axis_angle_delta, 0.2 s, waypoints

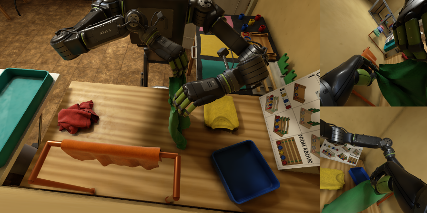R 402 127 371, 23 38 -90, 46 77 44, 0, tips 15 48 120, 21 59 125, 4 53 123, -13 53 122, -27 55 109. L 556 132 371, 16 -43 -89, -31 83 -46, 0, tips 15 -50 121, 24 -61 127, 4 -50 122, -13 -50 122, -28 -52 109. Base. Camera 830 92 812, -51 -5 -86, -10 100 0

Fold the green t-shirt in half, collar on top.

right position: 0.1 -2.4 -2.2; rotation: -0.83 0.56 0.00 2.7; thumb: 0.4 1.8 -1.0; index: -0.1 -1.8 -0.7; middle: 0.0 -0.2 -0.1; ring: 0.0 0.0 0.0; little: 0.0 0.0 0.0
left position: 0.0 -2.5 -2.2; rotation: 0.92 0.30 0.24 1.7; gripper: 0.0; thumb: 0.4 -1.9 -1.1; index: -0.4 2.0 -0.8; middle: 0.1 0.1 -0.1; ring: 0.0 0.0 0.0; little: 0.0 0.0 0.0
base: 0.0 0.0 0.0
